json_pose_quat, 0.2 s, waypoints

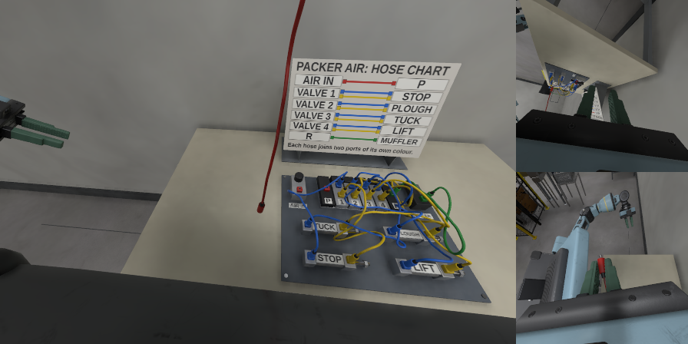R 345 47 698, -17 72 -67, 97 23 0, 12. L 463 522 253, 26 -70 -67, 94 34 0, 26. Base. Head 5 50. Camera 174 7 523, 64 6 -76, 9 -100 0
{"right": {"position": [0.345, 0.047, 0.698], "rotation": [0.318, -0.568, -0.718, -0.249], "gripper": 0.012}, "left": {"position": [0.463, 0.522, 0.253], "rotation": [0.334, 0.525, 0.748, -0.233], "gripper": 0.026}, "base": [0.000, 0.000, 0.000], "head": [0.094, 0.870]}

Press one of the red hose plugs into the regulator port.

{"right": {"position": [0.370, 0.123, 0.643], "rotation": [0.335, -0.516, -0.755, -0.227], "gripper": 0.000}, "left": {"position": [0.463, 0.522, 0.252], "rotation": [0.333, 0.526, 0.747, -0.233]}}
